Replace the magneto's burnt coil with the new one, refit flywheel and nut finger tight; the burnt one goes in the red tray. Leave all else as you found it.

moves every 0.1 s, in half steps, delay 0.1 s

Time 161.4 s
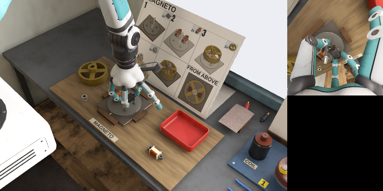C545 R486682432500600499429500429041t500463646i606466634m512520646r485520646l394466633e463526399

R506474490500504500500
R510472488500506500500
R514472487500510500500
R521476483500518500500
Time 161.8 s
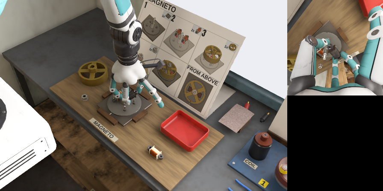C545 R488677430500600499426500433041t500463646i606466634m512520646r485520646l394466633e463521396

R526480481500526500500
R530486479500530500500
R532494478500532500500
R534498479500534500500
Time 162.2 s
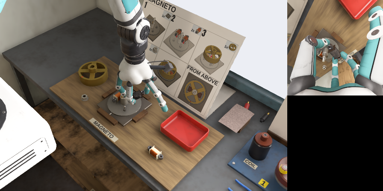C545 R494674426500600499413500451041t500463646i606466634m512520646r485520646l394466633e466520392

R533500477500534500500
R532500478500534500500
R532500478500534500500
R532500480501534497500
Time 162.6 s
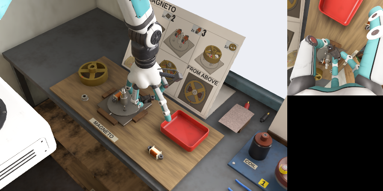C545 R501675422500600499403499475041t500463646i606466634m512520646r485520646l394466633e471521389

R532500480501534497500
R532500478500534500500
R533500477500534500500
R533498477500534500500
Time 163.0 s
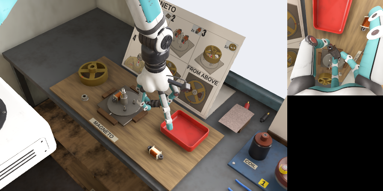C545 R509675417500600500400500501041t500463646i606466634m512520646r485520646l394466633e475522386

R532498480500534500500
R532500480500534500500
R532500478500532500500
R532500478500534500500
